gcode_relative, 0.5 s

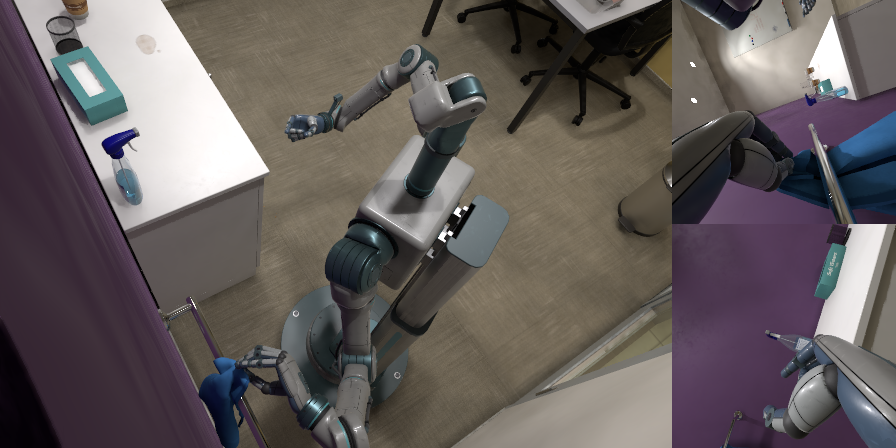R 454 -162 915, -33 85 42, 92 39 -8, 23, tips 16 19 122, 15 76 123, 6 36 86, -9 31 79, -19 32 70. L 125 504 1121, 85 47 -25, -53 82 -23, 0, tips 16 -49 120, 20 -62 123, 4 -62 122, -13 -58 119, -28 -61 108. Camera -8 662 2075, 15 -48 -87, -83 -54 15

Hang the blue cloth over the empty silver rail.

T1 G91 G1 X0.0 Y0.0 Z0.0 A0.0 B0.0 C0.0 S22.1
T2 G91 G1 X-8.4 Y-17.8 Z-59.9 A2.6 B3.3 C1.0 S0.0
